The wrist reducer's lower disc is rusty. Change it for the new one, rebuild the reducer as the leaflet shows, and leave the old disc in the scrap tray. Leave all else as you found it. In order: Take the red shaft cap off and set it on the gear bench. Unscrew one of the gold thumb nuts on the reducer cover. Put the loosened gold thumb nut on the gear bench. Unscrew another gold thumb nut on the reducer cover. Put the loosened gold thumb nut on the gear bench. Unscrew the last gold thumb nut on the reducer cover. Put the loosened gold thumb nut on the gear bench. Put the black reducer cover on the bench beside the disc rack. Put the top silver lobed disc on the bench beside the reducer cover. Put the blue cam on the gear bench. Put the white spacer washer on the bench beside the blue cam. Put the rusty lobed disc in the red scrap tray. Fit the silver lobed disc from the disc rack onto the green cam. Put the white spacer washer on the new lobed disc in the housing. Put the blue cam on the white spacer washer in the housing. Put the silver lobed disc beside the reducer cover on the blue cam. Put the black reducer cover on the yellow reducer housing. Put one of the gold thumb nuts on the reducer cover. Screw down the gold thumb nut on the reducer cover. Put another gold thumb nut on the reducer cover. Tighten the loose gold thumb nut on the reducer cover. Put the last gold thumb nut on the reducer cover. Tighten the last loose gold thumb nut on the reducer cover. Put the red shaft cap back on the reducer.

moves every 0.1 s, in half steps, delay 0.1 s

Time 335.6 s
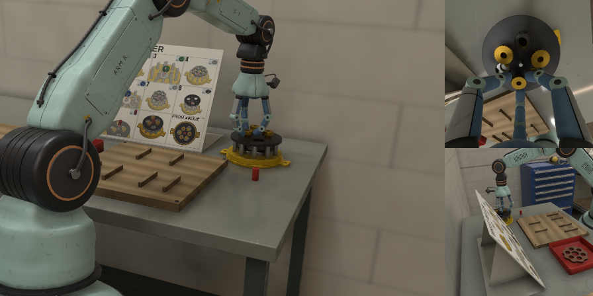C518 R526578540500600500520500402029t500477646i519510646m482514646e475496473

R499456498t500499501i500501501m498498501
R500448494t500502500i495499499m502495499
R502454487t500502500i499500500m500497500
R505476469t500505499i494497498m505496498
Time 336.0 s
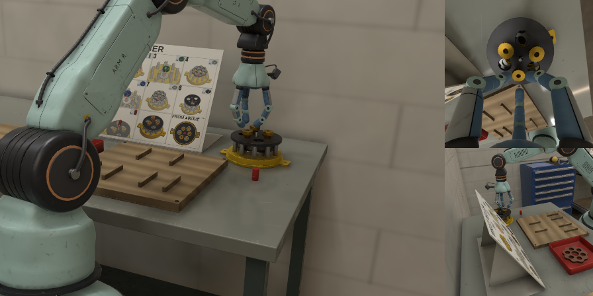C518 R526568539501600501520501402026t500478646i517510646m482511646e474494470

R508504450t500499500i501500500m499500500
R508524431t500499501i502501501m499500501
R511536413t500499501
R511542407
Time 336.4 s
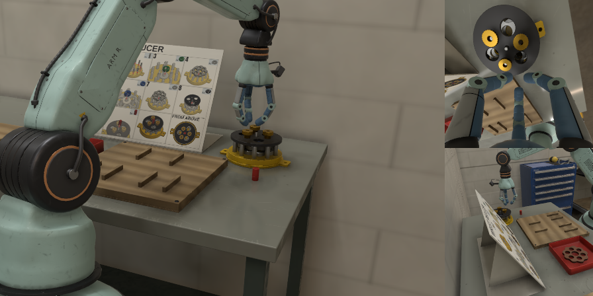C518 R528571527500600501520501402026t500478647i517510646m482510646e471487463

R512542410498500501500
R509542426
R506540446
R503534468
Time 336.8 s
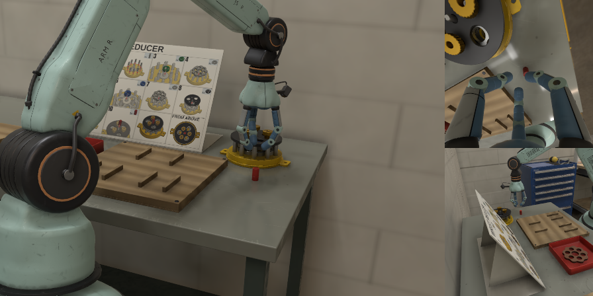C518 R530581508500600500520500402027t500479647i518510647m481510647e470483457

R502526487
R499514498
hold
R500500500
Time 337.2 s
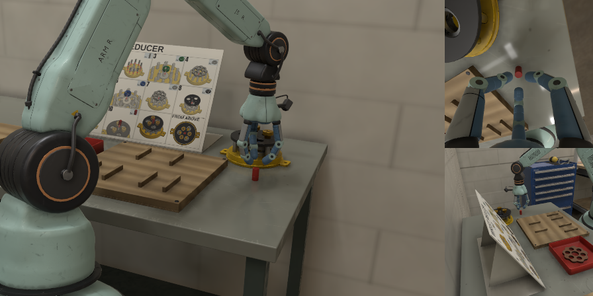C518 R530585507500600500520500402027t500479647i518510647m481510647e471483457

hold
R500504500
R500518500
R501532502
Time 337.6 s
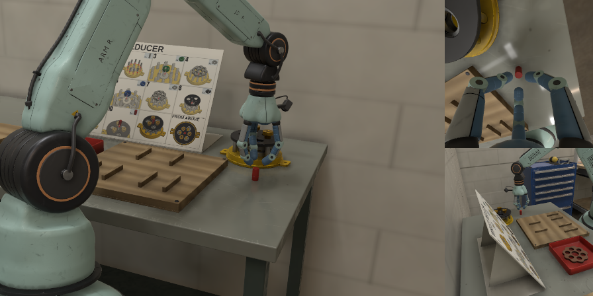C518 R530586507500600500520500402027t500479647i518510647m481510647e471484457

R501534502
R500528500t500505500i495497500m505498500
R500518500
Rt500506500i495497500m505498500
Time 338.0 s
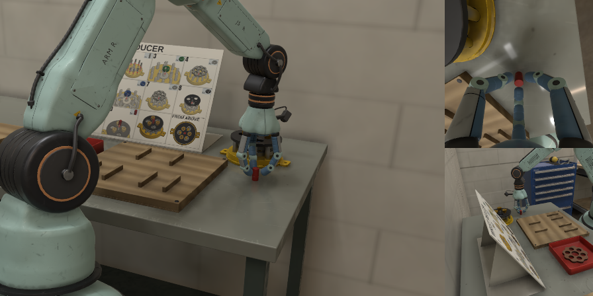C518 R530592507500600500520500402020t500483647i515509647m484509647e473486459

R500502500t500506500i495497500m505497500
Rt500505500i495497500m504497500
Rt500501500i499500500m502498500
Rt500508496i490494494m509494495
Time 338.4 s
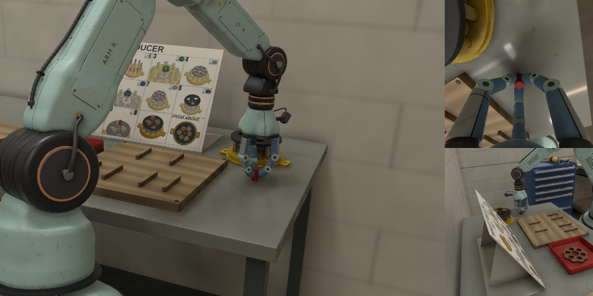C518 R530592507500600500520500402014t500486648i513507648m487508648e473486459

R500498500t500515491i481489487m518490488
R500480500t500520488i475486482m524486482
R500460500i476486483
R501446504
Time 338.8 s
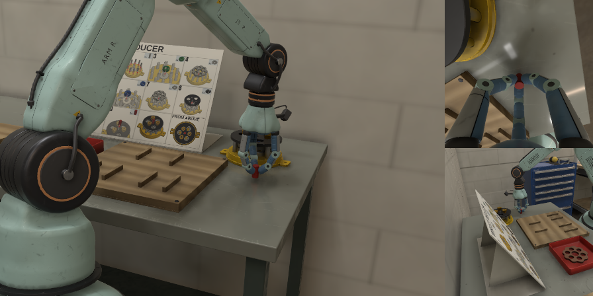C518 R530587507500600500520500402010t500488646i511506646m489507646e472484458

R502442514500494500500m523487484
R502448539500474500500
R502454562500454500500
R506458580500442500500
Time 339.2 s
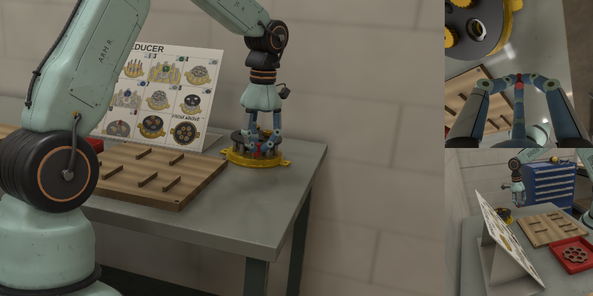C518 R531576515501600500538500408010t500488646i511506646m489507646e471485459

R506460588501436502500
R505460591501436502500
R504462587500438500500
R505468576502444499500
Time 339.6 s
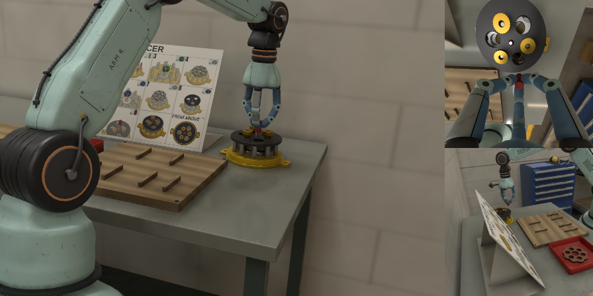C518 R532566536500600500580500440010t500488646i511506646m489507646e476493469

R504480561502454499500
R503502545502468499500
R501522529500482500500
R500528513
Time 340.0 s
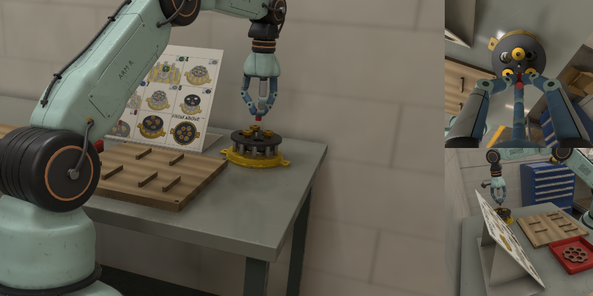C518 R532567544500600500590500457010t500488646i511506646m489507646e480501475

R501526504
R500516500502500499500
hold
hold
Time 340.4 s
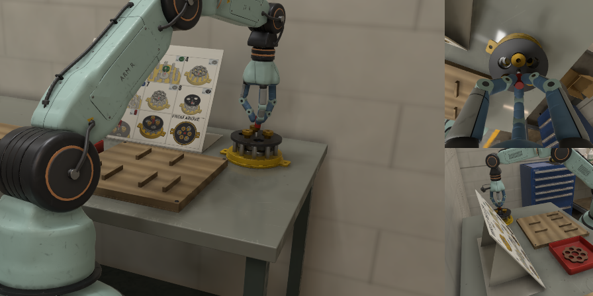C518 R532570545501600501591500458010t500488646i511506646m489507646e480502476

hold
R500502500
R498504501
R499508502
R499510502
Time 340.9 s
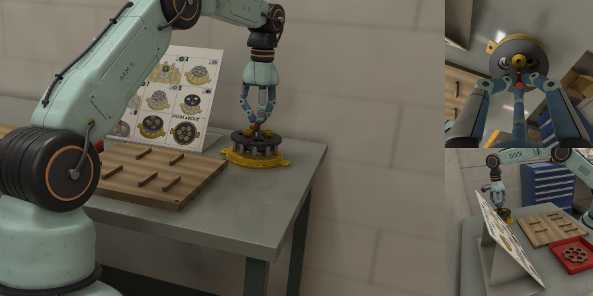C518 R532571545501600501591500458010t500488646i511506646m489507646e480502476

R500510500
R499510498
R500512500
R500512500
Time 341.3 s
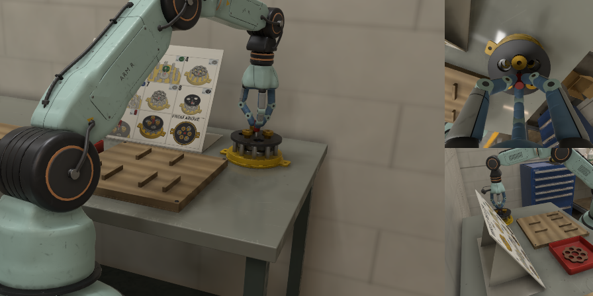C518 R532574545501600501591500458010t500488646i511506646m489507646e480502476

R500510500
R500510500
R500508500
R500504500
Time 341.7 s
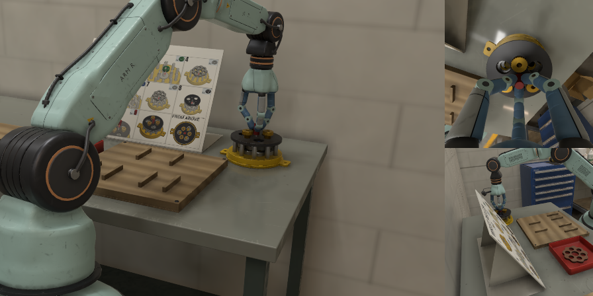C518 R532576545501600501591500458010t500488646i511506646m489507646e480502476

hold
hold
R500504500
R500506500501498502500
R500508500
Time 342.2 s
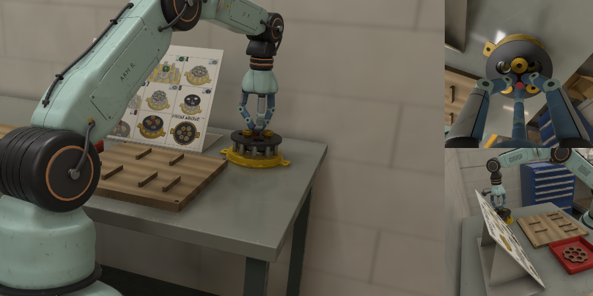C518 R532576545501600501591500458010t500488646i511506646m489507646e480502476

R500510500
R500514500t500517490i476487483m523487484
R500516500498500501500
hold
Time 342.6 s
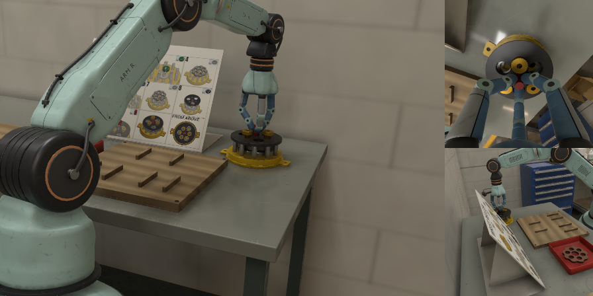C518 R532577545500600501591500458010t500488646i511506646m489507646e480503476

hold
R500508500
R500504500
R500498500
R500494500
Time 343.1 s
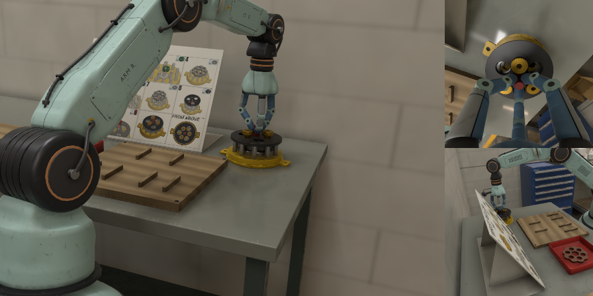C518 R532576545500600500591500458010t500488646i511506646m489507646e480503477

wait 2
R500498500
R500500500t500513493i481490488m518490489
Rt500505498i493497497m507497497
Rt500499500i501500500m499500500
Rt500497500i503501500m497502500
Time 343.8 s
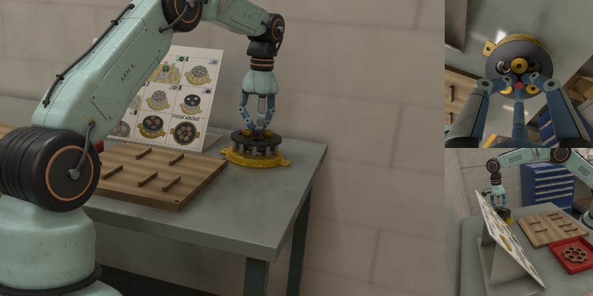C518 R532576545500600500591500458012t500487647i512507647m488507647e480503477

Rt500495500i504502500m496502500
Rt500493500i505504500m494503500
Ri504503500m496502500
Rt500497500
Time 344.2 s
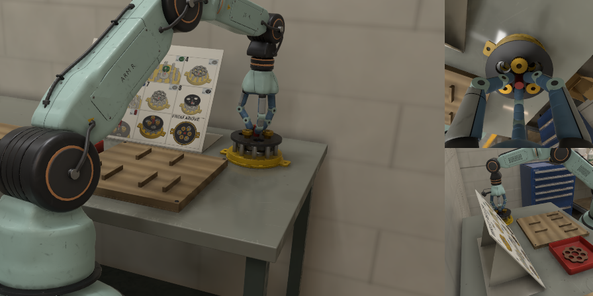C518 R532576545500600500591500458025t500480646i517510647m482510647e480503477

hold
hold
R500478500
R498454499t500494500i505503500m495503500
R493434492t500482500i515509500m484509500
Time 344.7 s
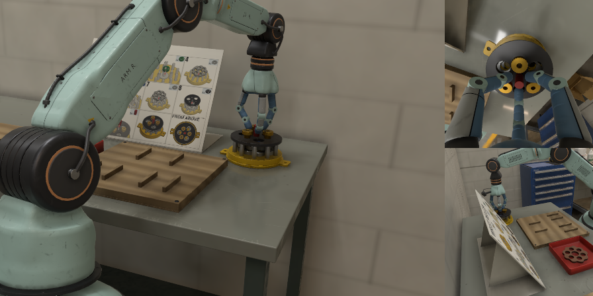C518 R532573545500600500591500458027t500479646i518511647m482511647e480502476

R488426483t500477500i520512500m480512500
R475420468t500482500
R464428452m491505500
R464436450i504502500
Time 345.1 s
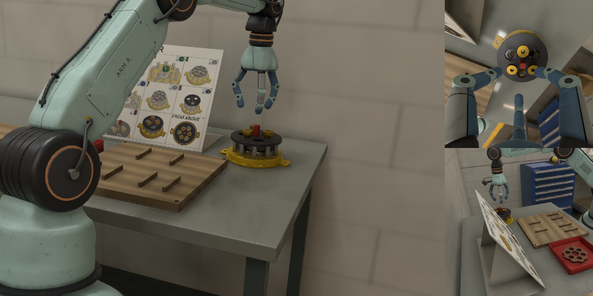C518 R528557540500600501591500458071t500456647i537522647m463522647e474493469

R471450459
R480464470
R488476481
R493488492
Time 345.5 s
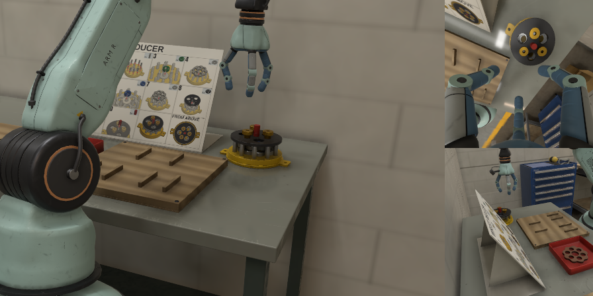C518 R522547532500600501591500458075t500455647i539523647m461522647e469486463

hold
hold
hold
hold
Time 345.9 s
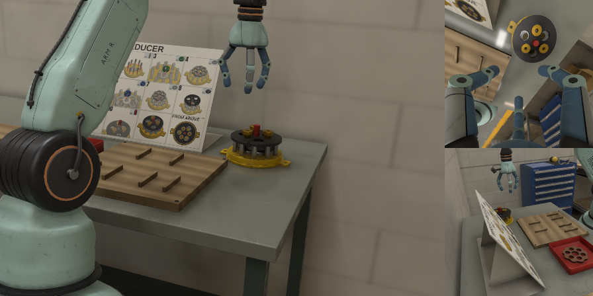C518 R522546531500600500591500458075t500455647i539523647m461522647e469486462

hold
hold
hold
hold
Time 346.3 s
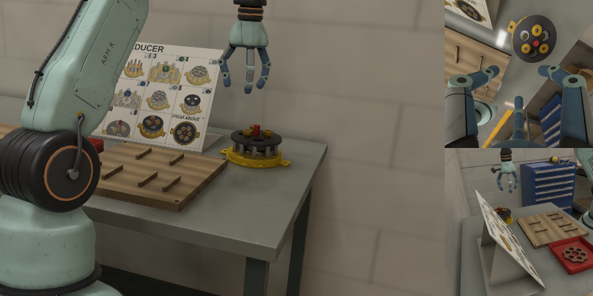C518 R522546531500600500591500458075t500455647i539523647m461522647e469486463

hold
hold
hold
hold
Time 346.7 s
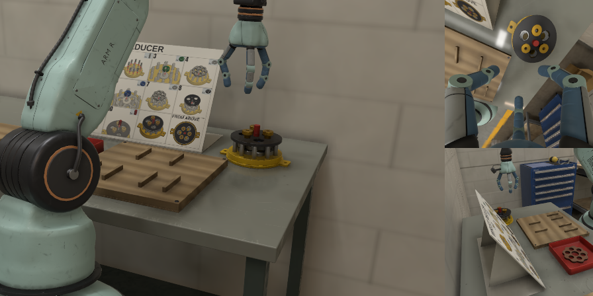C518 R522546531500600500591500458075t500455647i539523647m461522647e469486463

done
